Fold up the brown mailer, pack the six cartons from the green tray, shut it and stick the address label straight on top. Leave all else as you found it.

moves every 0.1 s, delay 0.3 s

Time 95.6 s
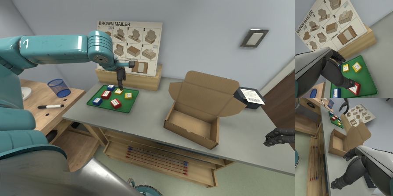C545 R598578268500600501449499586085t515497624i521597625m504597625e624544179 L464577353501600500517500402062t515491625i521415625m504413625e396530313 E529544

L459515502500468501500
L459515502500468501500t500500499i500501500m500503500
L460514502500468501500t500497500i500503500m500501500
L460514502500468501500t500499500i500502500m500502500
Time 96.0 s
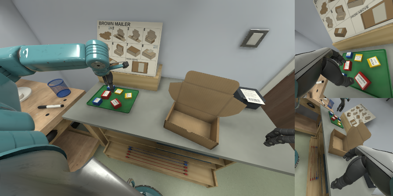C545 R598578268500600501449499586085t515497624i521597625m504597625e624544179 L449582354501600500555500417057t515489625i521418625m504416625e393533311 E529544

L459514502500468501500t500496500i500502500m500502500
L462514501500470500500t500489498i500507499m500505499
L476509500500481500500t500497500i500502500m500501500
L492503500500493501500t500503500i500498500
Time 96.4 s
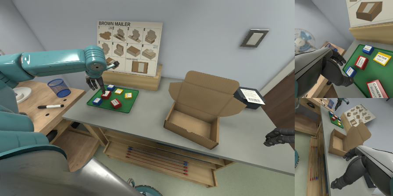C545 R598578268500600501449499586085t515497624i521597625m504597625e624544179 L432588355500600500587500450053t516487625i521419625m504418625e390537308 E529544

L500500500
Li500498500
hold
hold
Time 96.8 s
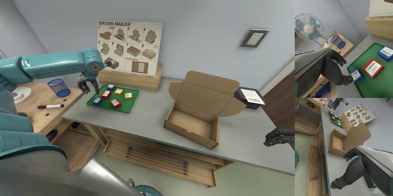C545 R598578268500600501449499586085t515497624i521597625m504597625e624544179 L423591355500600500596500472049t515485624i521420625m504420625e388539307 E529544

L500515501t500501500i500499500m500499500e500500501
L500529501500501500500t500502500e501502502
L499533501e502503503
L499529500t500501500e502502503
L500525500
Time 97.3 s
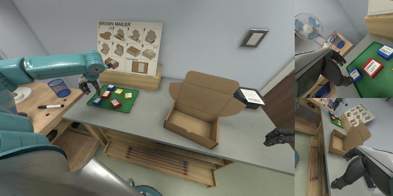C545 R598578268500600501449499586085t515497624i521597625m504597625e624544180 L423597355499600500596500471052t515487624i521419625m504419625e389540307 E529544

L500522500t500497500i500503500m500503500
L500514500t500494500i500505500m500505500
Li500505500m500505500
Lt500496500i500505500m500505500
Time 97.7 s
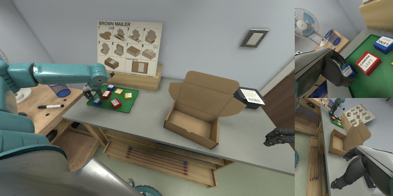C545 R598578268500600501449499586085t515497624i521597625m504597625e624544180 L423608355499600500596500471052t515487624i521420625m504420625e390540309 E529544

Lt500496500i500505500m500505500
Li500505500m500505500
Lt500496500i500505500m500505500
Lt500498500i500501500m500501500
